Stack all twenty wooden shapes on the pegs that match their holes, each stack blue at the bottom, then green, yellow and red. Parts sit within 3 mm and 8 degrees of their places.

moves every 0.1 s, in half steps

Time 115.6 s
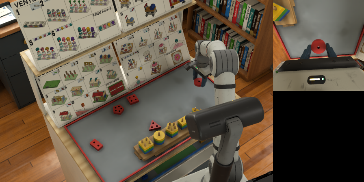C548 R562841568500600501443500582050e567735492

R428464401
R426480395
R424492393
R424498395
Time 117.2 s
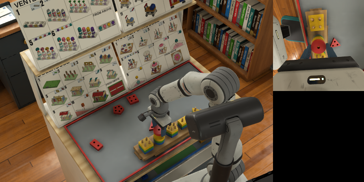C548 R509841495500600500443500582050e554716447

R500500500
hold
R500500500
R500508500
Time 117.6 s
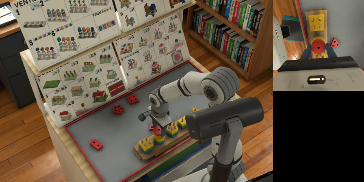C548 R510841495500600500443500582050e554716447

R502516500500502500500
R502520500
R502522500
R500522500
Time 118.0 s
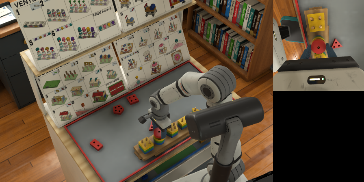C548 R510845495500600500444500583050e552717449

R500518500
R500510500
hold
hold
R500498500500500500518
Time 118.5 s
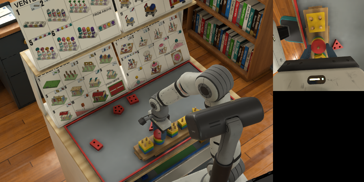C548 R510847495500600500444500583050e550717451

hold
R500496500
R500496500
R500494500
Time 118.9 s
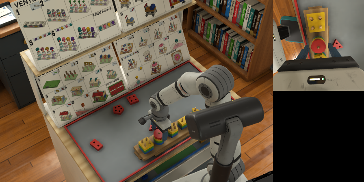C548 R510847495500600500444500583068e551717451

R500488500
R498472500
R494460506
R474468526500496500500
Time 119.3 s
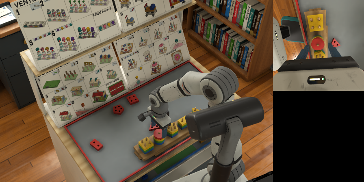C548 R509840496500600500444500583068e553716448

R451482551500492500500
R429494573500486500500
R418498586500480500500
R414500590500476500500
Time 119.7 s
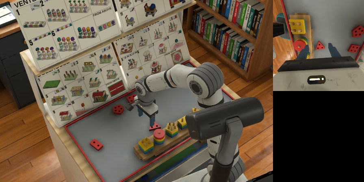C548 R493839512500600500434500575068e544720457

R414502590500474500500
R416502590500474502500
R416504590500474502500
R416514590502474502500
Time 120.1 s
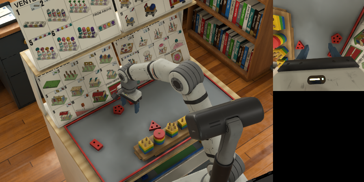C548 R475840531500600499421501561068e531731472

R418526586502476500500
R429544573502482500500
R445558559502486502500
R469556535
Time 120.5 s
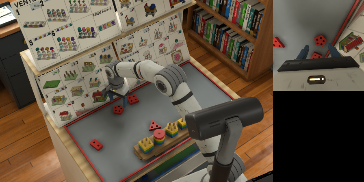C548 R461850545500600500414501550068e518747484

R486540514500498502500
R498520502
R500506500
hold
